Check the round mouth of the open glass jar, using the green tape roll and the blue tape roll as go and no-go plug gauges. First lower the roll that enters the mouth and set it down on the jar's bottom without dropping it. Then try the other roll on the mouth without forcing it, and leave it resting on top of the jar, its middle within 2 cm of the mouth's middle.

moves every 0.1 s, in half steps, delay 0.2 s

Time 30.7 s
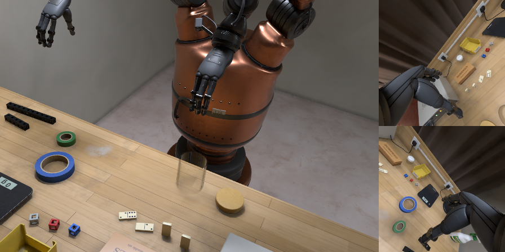C536 R422607484500600500458500409080t513490603i518589604m503590605r489590602e468514555 L520603418499600499542501591081t513510603i518411604m503411605r489410602e582514481

hold
Lt500501500i500498500
Lt500507497i500492496m500495498r500498499
Lt500514493i500486492m500490494r500492496
Lt499517489i500481487m500482488r500488493
Lt500515488i500485489m500487490r500482488
Lt499509492i500490491m500491493r500487490
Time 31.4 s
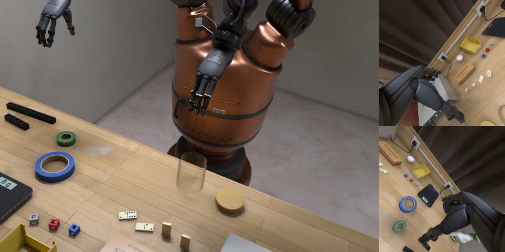C536 R422607484500600500458500409080t513490603i518589604m503590605r489590602e468514555 L520603418499600499542501591081t512525596i518396597m503398597r489401597e582514481

Lt501504495m500494495
Lr500497496
Lr500498498
Rm500499500
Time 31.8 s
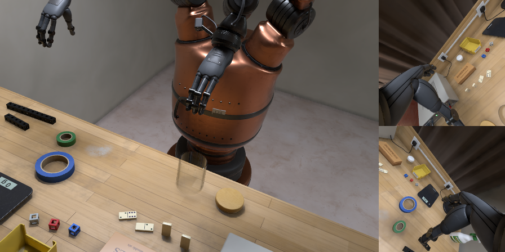C536 R422607484500600500458500409080t513490603i518589604m503590605r489590602e468514555 L520603418499600499542501591081t513531589i518390590m503390591r489390589e582514481

Ri498500500m500484499r500491501
Ri496500500m500463488r500464495
Ri496500500m501452468r502446473
Ri497500500m502464463r502456456
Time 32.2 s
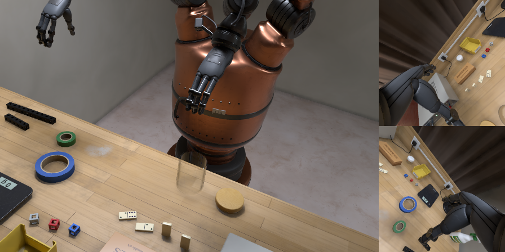C536 R422607484500600500458500409073t513490603i515589604m503563600r489567602e468514555 L520603418499600499542501591081t513531589i518390590m503389591r489389588e582514481

Rm502483472r502479460
hold
Rm500498494
Rt500501500i500499500m500500496r500500497
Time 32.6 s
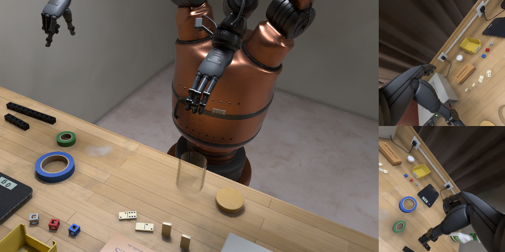C536 R422607484500600500458500409060t513490603i513589604m505536566r491534558e468514555 L520603418499600499542501591081t513531589i518390590m503389591r489389588e582514481

R500514502502494502500t500512501i500489501
R497538504501486504500t500514501i500486501
R493564503503476505500t500514501i500485501
R491582505505468507500t500512500i500487500
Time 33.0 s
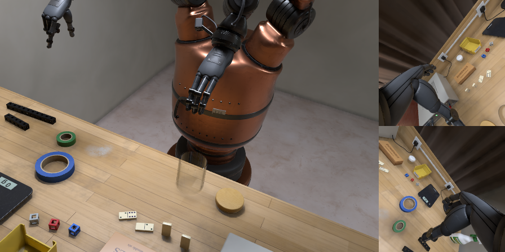C536 R422612484498600501464500407043t513501604i513577605m505537563r491534556e466516554 L520603418499600499542501591081t513531589i518390590m503389591r489389588e582514481

R491594507507464509500t500513500i500487500
R491596507505464509500t500513500i500488500
R491598505504464511500t500511500i500495500
R491604507504464511500i500495500
